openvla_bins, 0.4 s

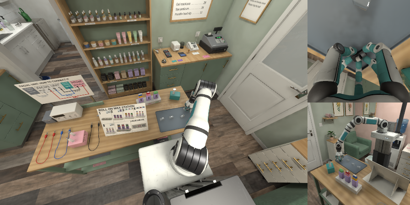R 393 78 1174, 1 60 80, 1 -80 60, 24, tips 0 -21 144, 27 -7 146, 11 16 143, -11 16 143, -25 -7 146. Base. Head -14 53. Camera 1002, 0 -60 -80

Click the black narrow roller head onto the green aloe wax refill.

128 128 128 128 128 128 39 128 128 127 128 128 128 129 129 128 127 128 129 128 128 128 128 128 128 128 128
